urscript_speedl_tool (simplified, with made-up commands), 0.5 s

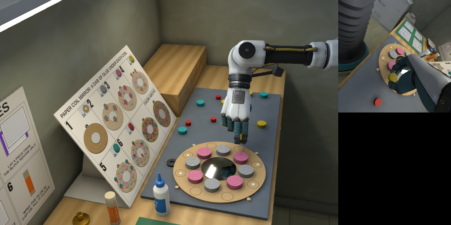R 164 625 853, 0 100 0, -25 0 -97, 21, tips 15 29 124, 24 64 125, 6 65 125, -10 42 56, -22 42 51. Base. Camera 684, -4 53 85, 100 7 0

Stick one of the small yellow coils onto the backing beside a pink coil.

speedl(in_tool([0.064, 0.097, 0.011, 0.01, 0.01, -0.66]), a=5)
rq_move(239)
set_thumb([0.000, 0.000, 0.000])
set_index([0.000, 0.000, 0.000])
set_middle([0.000, 0.000, 0.000])
set_ring([0.000, 0.000, 0.000])
set_little([0.000, 0.000, 0.000])
set_base([0.000, 0.000, 0.000])
